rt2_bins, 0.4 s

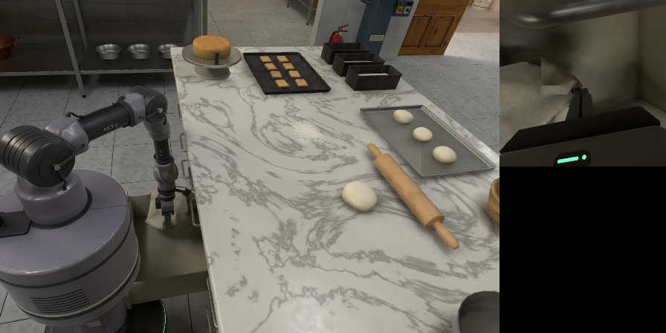R 267 -258 433, -19 6 -98, -98 0 19, 3. Camera -628 -283 1533, 72 -24 -65, -25 -97 9

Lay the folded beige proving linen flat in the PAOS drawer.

0 86 129 106 120 147 130 255
